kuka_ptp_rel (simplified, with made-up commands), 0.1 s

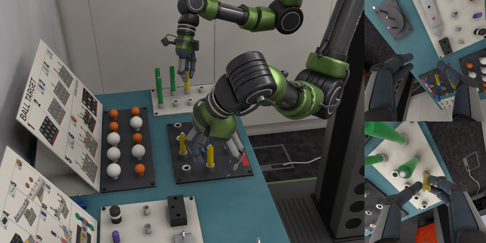R joints -8 -1 112 32 -86 130, 477 -105 73, 0 0 -100, -45 -89 0, 10, tips 0 -14 145, 12 13 146, -12 13 147. L joints 42 22 106 41 -110 126, 489 501 207, 0 0 -100, 84 -54 0, 48, tips 0 33 146, 12 -32 147, -12 -32 147. Torso joints 697. Base. Camera 616 1215 843, -7 -81 -59, -99 12 -4

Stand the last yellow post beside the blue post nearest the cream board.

R: PTP_REL {A1 -0.01, A2 0.28, A3 0.83, A4 -0.03, A5 -0.94, A6 0.60}
R: GRIP(0.0)
L: GRIP(48.4)
